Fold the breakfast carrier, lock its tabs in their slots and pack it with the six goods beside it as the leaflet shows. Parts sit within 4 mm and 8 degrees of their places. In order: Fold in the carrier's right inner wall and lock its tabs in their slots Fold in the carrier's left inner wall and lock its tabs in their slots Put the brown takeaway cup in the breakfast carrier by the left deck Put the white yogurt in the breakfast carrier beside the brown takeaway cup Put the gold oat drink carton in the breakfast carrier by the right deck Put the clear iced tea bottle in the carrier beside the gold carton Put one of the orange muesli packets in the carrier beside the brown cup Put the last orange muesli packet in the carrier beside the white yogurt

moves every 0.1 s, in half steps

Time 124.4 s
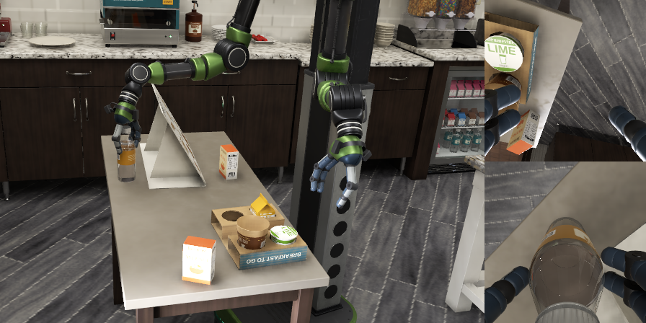C523 R417674685500600500539500592058t500462645i512538646m488538646e500604740 L563648558473595486547500412076t500547645i512454647m488454647e576607667

Rt500505500i500495500m500495500
Rt500499500i500495500m500495500
Rt500504500i500497500m500497500
Rt500513497i500491498m500491498
Rt500523494i500485497m500485497
Rt500525493i500482496m500482496
Rt500525493i500480496m500481496
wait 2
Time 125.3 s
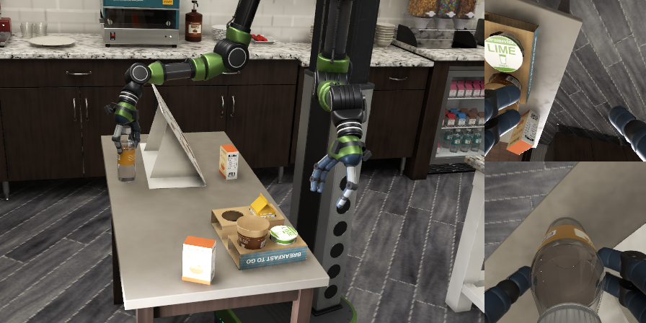C523 R417674685500600500539500592051t500466645i512535646m488534646e500604740 L563648558473595486547500412076t500547645i512454647m488454647e576607667

R501492502
R501484502
R506468487500496500500
R519448461500492500500
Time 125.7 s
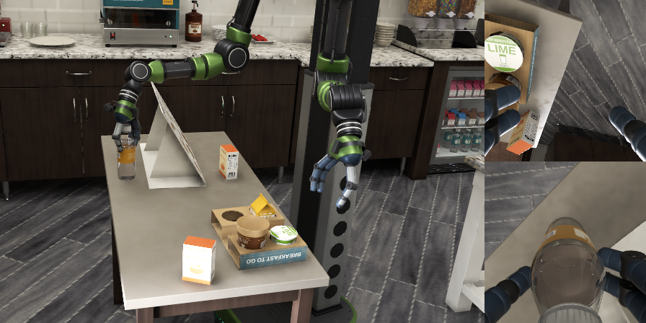C523 R417671684500600500538500592051t500467645i512535647m488534646e500604740 L563648558473595486547500412076t500547645i512454647m488454647e576607667

R537438428500486500500
R554448398500480500500
R568462381500476500500
R573472373499474498500
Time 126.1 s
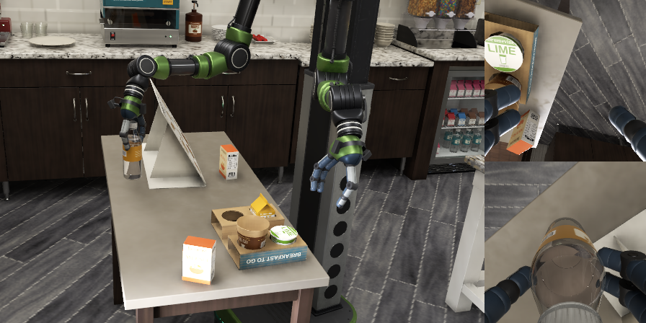C523 R426664667500600500527500596051t500467645i512535647m488534646e500604736 L563648558473595486547500412076t500547645i512454647m488454647e576607667

R578476375499472498500
R585476378497472499500
R593474385498472501500
R598474389498472501500
